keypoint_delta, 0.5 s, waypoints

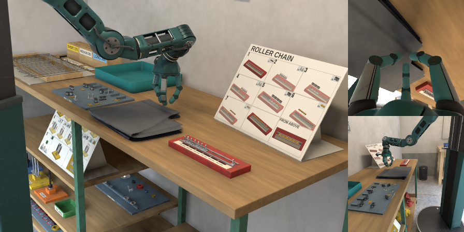R -16 477 1533, 0 100 -1, 77 -1 -63, 22, tips 0 -19 152, 16 9 152, -17 10 152. Base. Camera 551, 1 33 94, 100 -3 0

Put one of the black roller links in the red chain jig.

R343504634487500490511501516t500500500i500500500m500500500 B500500500
